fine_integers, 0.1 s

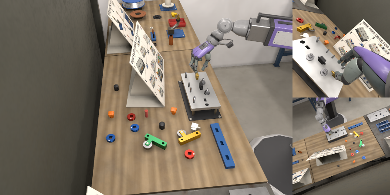R 642 -215 136, 3 4 -100, 99 10 3, 26, tips 15 27 121, 24 68 123, 6 68 122, -9 31 78, -18 32 70. Base. Camera 1060 698 834, -12 -74 -67, -98 20 -5
64166,-21544,13640,-20992,-23302,-701,2612,1470,2665,12147,2392,6804,12292,630,6751,12242,-852,3128,7823,-1848,3238,7016,0,0,0

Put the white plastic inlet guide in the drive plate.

64372,-20240,14570,-19640,-24457,-197,2579,1483,2655,12150,2394,6799,12293,627,6757,12239,-854,3118,7775,-1742,3226,7103,-7,0,0
